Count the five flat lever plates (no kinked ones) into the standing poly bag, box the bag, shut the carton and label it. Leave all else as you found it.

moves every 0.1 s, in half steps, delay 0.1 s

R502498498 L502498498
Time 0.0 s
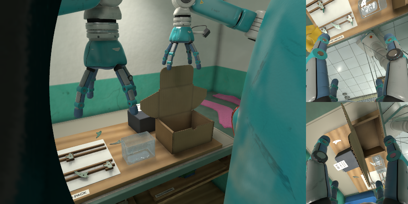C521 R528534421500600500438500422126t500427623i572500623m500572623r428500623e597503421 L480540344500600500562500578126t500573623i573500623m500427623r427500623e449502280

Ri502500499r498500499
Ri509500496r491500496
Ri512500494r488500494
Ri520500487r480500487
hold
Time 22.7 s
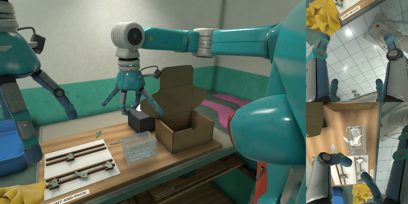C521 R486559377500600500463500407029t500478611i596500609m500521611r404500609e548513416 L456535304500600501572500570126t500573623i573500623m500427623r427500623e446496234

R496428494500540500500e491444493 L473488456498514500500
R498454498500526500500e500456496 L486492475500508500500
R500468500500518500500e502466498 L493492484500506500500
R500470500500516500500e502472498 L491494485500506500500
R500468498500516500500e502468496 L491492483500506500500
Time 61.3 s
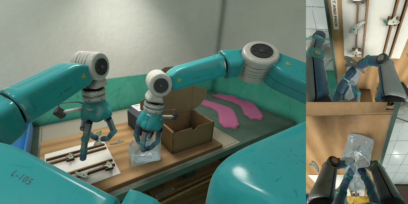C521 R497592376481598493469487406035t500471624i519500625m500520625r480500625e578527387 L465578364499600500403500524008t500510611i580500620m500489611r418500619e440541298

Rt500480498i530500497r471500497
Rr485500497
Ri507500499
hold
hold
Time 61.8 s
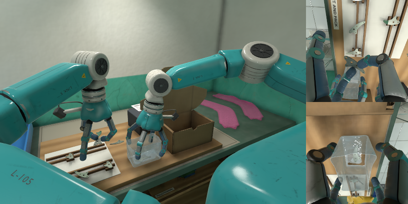C521 R497592376481598493469487406100t500443623i556500623m500557623r444500623e578526387 L465578364499600500403500524008t500510611i580500620m500489611r418500619e440541298

hold
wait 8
R502484498
R502470498
R502462498
R504462498
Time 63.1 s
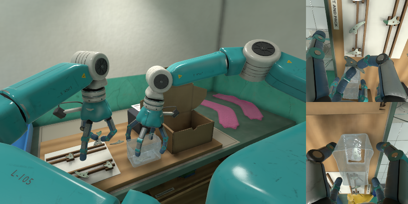C521 R497588376480598493469487406100t500443623i557500623m500557623r443500623e578525387 L465578364499600500403500524008t500510611i580500620m500489611r418500619e440541298

R506464500
R512464499500498500500
R522460500502486500500
R534456503504472498500 L504498500
R551454506506460496500 L518498505
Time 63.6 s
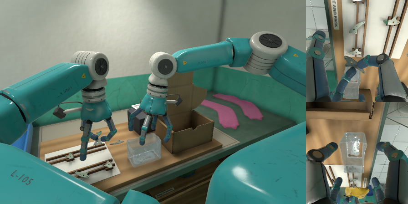C521 R502577376482598493480489403100t500443623i557500623m500557623r443500623e583519388 L465578364499600500403500524008t500510611i580500620m500489611r418500619e440541299

R567454511508450495500 L535500511
R582462522508444497500 L549500516
R591472531508440497500 L560500522t500498498i499500500m500507495
R593482539508438495500 L570500527
R593488541508438493500 L576498528e528482546
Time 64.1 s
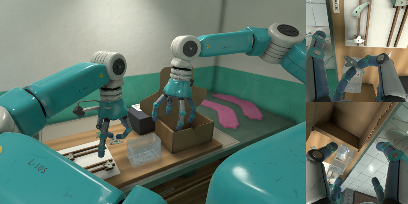C521 R521569382488599492527496404100t500443623i557500623m500557623r443500623e597514396 L477578369499600500403499524008t500511611i579500620m500489611r418500619e443542305

R593492539508440493500 L574500524t500496498m500505496e529478544
R593494537508440495500 L568500521
R591494537508438495500 L556500518
R589496537508440495500 L543500513
R581494534508446495500 L525498506502500498500m500504498
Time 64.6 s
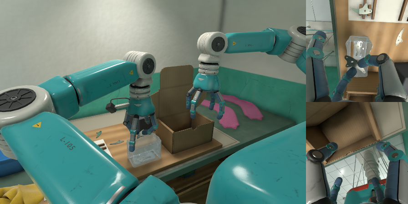C521 R547567394496600495575500434100t500443623i557500623m500557623r443500623e619515406 L495579375499600499403499524008t500511612i579500620m500490610r418500619e451539318

R573492531508452495500
R558494524506460496500
R544496519504470498500
R525496510
R508496501500496500500
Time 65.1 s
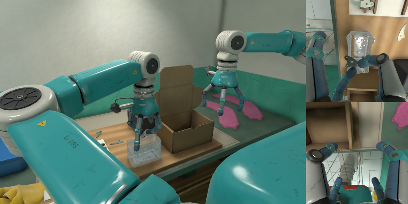C521 R564567401500600500594500467100t500443623i557500623m500557623r443500623e635518409 L497579376500600500403500524008t500511612i579500620m500490610r418500619e452539320

hold
hold
L500514500t500495496m500504498
L500532502
L498540502
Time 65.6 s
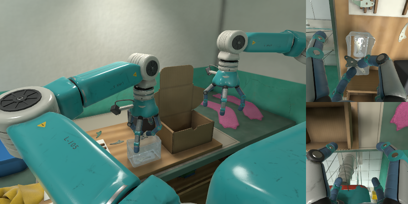C521 R564567401500600500595500467100t500443623i557500623m500557623r443500623e636518409 L496582376500600500403500524008t500511612i579500620m500489611r418500619e452539320

L496540504
L494534502
L496526502
L498514500t500496498m500506496
hold
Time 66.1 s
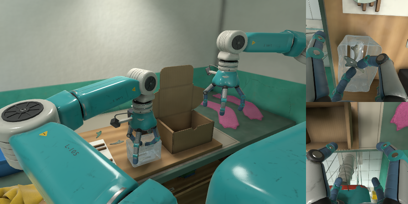C521 R564567401500600500594500467100t500443623i557500623m500557623r443500623e636518409 L495592377500600500403500524008t500510611i579500620m500488612r418500619e451545320

hold
L502476498i501500500
L500458496t500500498i504500498m500503497
L487450491500508502500t500506500i509500495m500496499r493500495
L469456484500518502500t500510500i513500492m500491500r486500490
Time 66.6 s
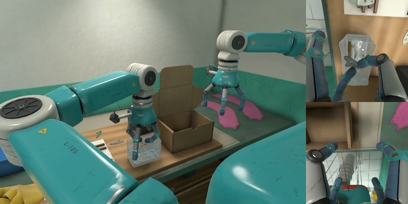C521 R564567401500600500594500467100t500443623i557500623m500557623r443500623e636518409 L495586377500600500403500525009t500511611i581500619m500489611r417500619e451543320

L438482475500532500500i511500492
L418510470500544500500t500505500i509500493
L419524484500550500500r494500495
L434524507500554500500
L453524536500560500500
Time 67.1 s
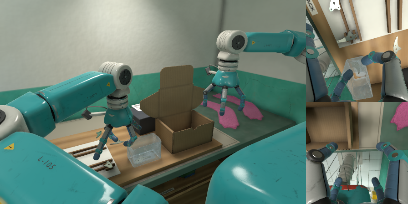C521 R564567401500600500594500467100t500443623i557500623m500557623r443500623e636518409 L476586373500600500419500558027t500520611i595500609m500480611r405500610e444543309

L464522559500564500500r499500499
L478520576500566502500
L488516585500566502500
L492520577500558502500
L495526561502548502500
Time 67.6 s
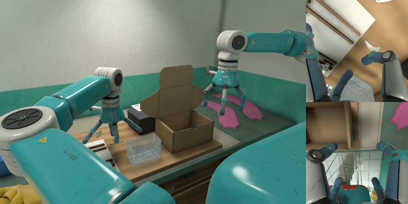C521 R564567401500600500594500467100t500443623i557500623m500557623r443500623e636518409 L469594393500600499471501596027t500520611i596500609m500480611r404500609e453549323

L495534538502528500500
L495534518502510500500
L498522506
hold
hold
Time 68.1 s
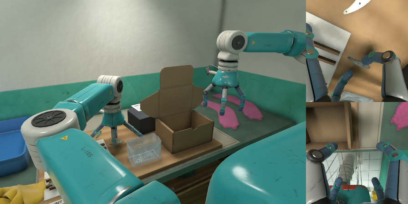C521 R564567401500600500594500467100t500443623i557500623m500557623r443500623e636518409 L468601399500600500483500599027t500520611i596500609m500480611r404500609e457552327

hold
L502512496t500496500m500505500
L502524496t500495500
L502518496t500495500m500505500
Lt500496500m500505500
Lt500496500m500505500
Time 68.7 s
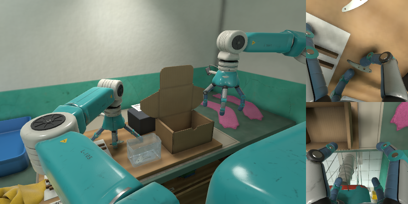C521 R564567401500600500594500467100t500443623i557500623m500557623r443500623e636518409 L468604398500600500483500599019t500516611i596500609m500484611r404500609e456554327

Lt500496500m500505500
L500504500t500496500m500505500
Lt500496500m500505500
Lt500496500m500505500
Lt500500499m500501499
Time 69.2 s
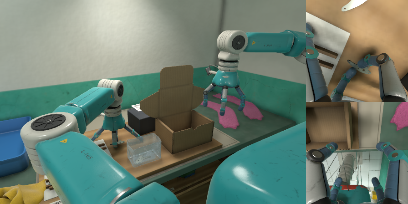C521 R564567401500600500594500467100t500443623i557500623m500557623r443500623e636518409 L468604398500600501483499599009t500511611i596500609m500489611r404500609e456554327

Lt500498498i498500502m500504497r502500502
Lt500497497i495500504m500505496r505500504
Lr505500504
Li495500504m500505498r505500504
Li495500504r505500504
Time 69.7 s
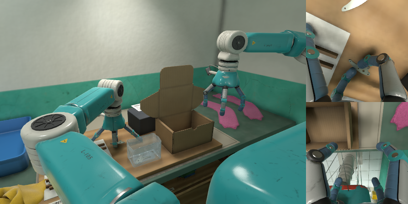C521 R564567401500600500594500467100t500443623i557500623m500557623r443500623e636518409 L468604399500600501483499599008t500511610i595500610m500489610r407500611e456554327

hold
hold
L500490498t500497498i495500504r505500504
L500476498
L504464498i495500504r505500504
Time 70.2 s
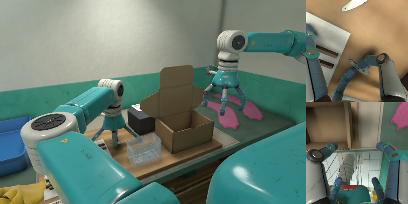C521 R564567401500600500594500467100t500443623i557500623m500557623r443500623e636518409 L468603399500600500483500599008t500511611i593500611m500489611r409500613e456554327

L510454495i494500504m500505496r502500502
L515446491500502500500
L519440483500506500500i494500504
L524430470500512500500i494500503
L533428457500516500500i494500503m500505497
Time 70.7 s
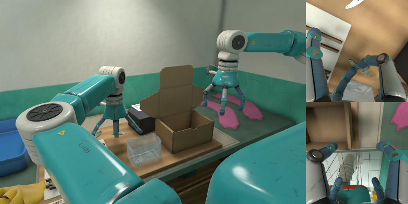C521 R564567401500600500594500467100t500443623i557500623m500557623r443500623e636518409 L471591397500600500485499599008t500511611i585500617m500489611r415500617e456548326

L548442448500524500500
L562464441498532500500
L568484447498534500500
L569498455500534500500
L563502463500528500500
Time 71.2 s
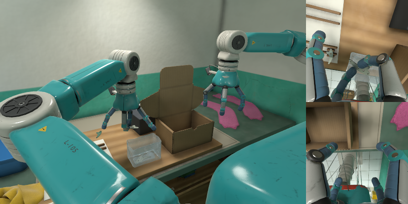C521 R564567401500600500594500467100t500443623i557500623m500557623r443500623e636518409 L484579383499600500510500600008t500511611i579500620m500489611r415500617e452542320

L550500472500520498500e504490502
L529498484498512498500e504486502
hold
L502498498
hold
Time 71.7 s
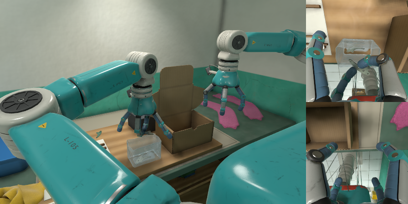C521 R564567401500600500594500467100t500443623i557500623m500557623r443500623e636518409 L495580377500600500526500596008t500511611i579500620m500489611r415500617e452540320

L502500498
L502516500
L500532500
L500538498
L502538498
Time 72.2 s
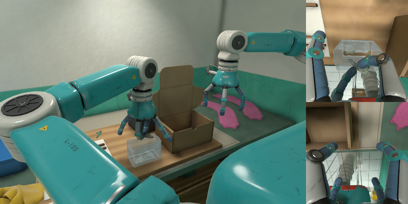C521 R564567401500600500594500467100t500443623i557500623m500557623r443500623e636518409 L495584377500600500526500597008t500511611i579500620m500489611r415500617e452542321

L502532496
L500526496
L500514496
hold
L500496498502500500500
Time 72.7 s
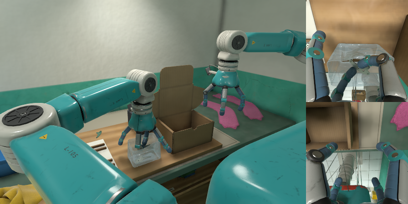C521 R564567401500600500594500467100t500443623i557500623m500557623r443500623e636518409 L495592377500600500526500597008t500511611i579500620m500489611r415500617e451547320

hold
hold
L502480500
L500462500t500500499i504500498m500502498r496500497
L490452495t500506500i512500493m500495499r493500495
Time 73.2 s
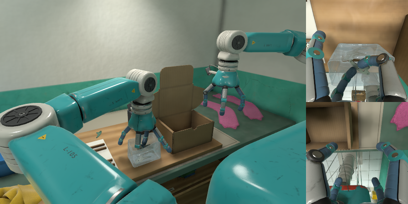C521 R564567401500600500594500467100t500443623i557500623m500557623r443500623e636518409 L495591377500600500526500597008t500511611i579500620m500489611r415500617e451546320

L477452486t500509500i512500492m500490500r489500491
L454474471500498500500t500509501i511500492
L433500459i508500494r494500495
L420514456500498500500i505500496m500497501
L417516458r497500497
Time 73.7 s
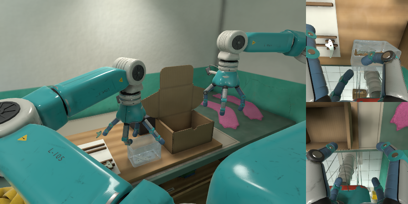C521 R564567401500600500594500467100t500443623i557500623m500557623r443500623e636518409 L485583371500600500525500597026t500520611i594500610m500481611r407500611e446543311

L417518458500498500500
L421520458500496500500
L425520462
L429520465r498500498
L442520470500498502500
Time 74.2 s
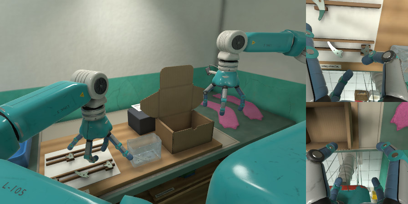C521 R564567401500600500594500467100t500443623i557500623m500557623r443500623e636518409 L463589360500600501523499597028t500521611i596500609m500480611r406500611e438545292

L456522477r498500498
L475530486
L488532495
L496518498r498500498
L502504498
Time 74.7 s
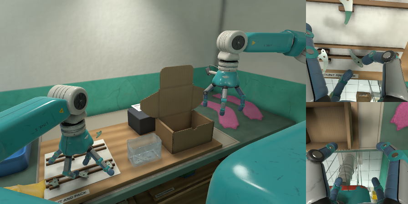C521 R564567401500600500594500467100t500443623i557500623m500557623r443500623e636518409 L452597356500600501522500598028t500521611i596500609m500480611r407500612e436548285

Lr498500498
Lr498500498
L500494500r498500498
L498484500500506500500
L498474500500514500500
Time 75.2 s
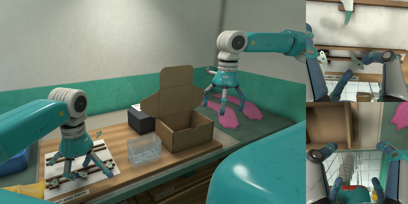C521 R564567401500600500594500467100t500443623i557500623m500557623r443500623e636518409 L452598356500600500523500597028t500521611i596500609m500480611r409500613e436548285

L498480498500516500500
L498492498500512500500
L500508498
L502516498
L502510498
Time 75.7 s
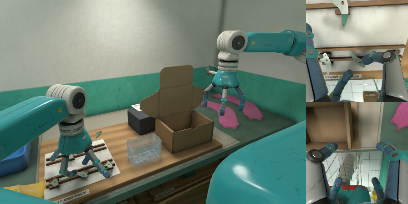C521 R564567401500600500594500467100t500443623i557500623m500557623r443500623e636518409 L451597356500600500532500595028t500521611i596500609m500480611r410500614e436548285

hold
hold
L500512502
L498526502
L498518500
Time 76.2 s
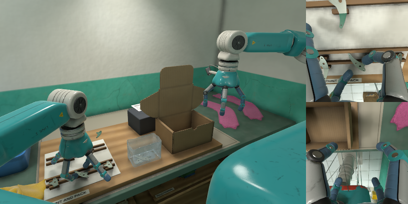C521 R564567401500600500594500467100t500443623i557500623m500557623r443500623e636518409 L451600356500600500532500595028t500521611i596500609m500480611r410500614e436549285

hold
hold
hold
Lt500496500m500504500r494500495
Lt500495500m500505500
Lt500495500m500505500
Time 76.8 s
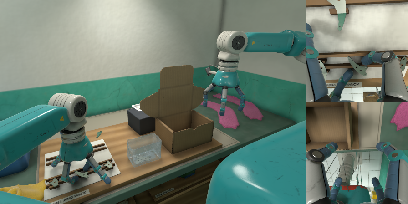C521 R564567401500600500594500467100t500443623i557500623m500557623r443500623e636518409 L451602356500600500532500595025t500519611i596500609m500481611r408500612e436550285

Lt500496500m500505500r497500497
Lt500496500m500505500
Lt500496500m500505500
Lt500496500m500505500
Lt500495500m500500499
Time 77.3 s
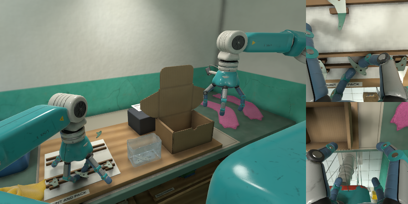C521 R564567401500600500594500467100t500443623i557500623m500557623r443500623e636518409 L451602356500600500532500595012t500513612i596500609m500487612r406500611e436550285

Lt500498498m500504497r498500498
Lt500497496i496500503m500508494r501500500
Li495500504r503500502
Lt500497497i495500504m500507495r503500503
Li495500504m500507496r502500501
L502496500500502500500i495500504r501500500
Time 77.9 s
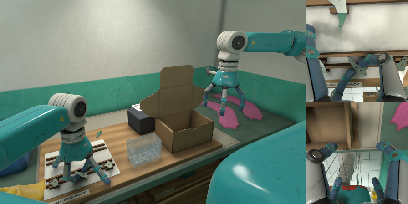C521 R564567401500600500594500467100t500443623i557500623m500557623r443500623e636518409 L451602356500600500532500595012t500513611i592500612m500487612r412500615e436550285

Li494500504r502500501
Li494500504r505500503
Li494500504r506500503
Li494500503r505500503
Li495500503r504500502
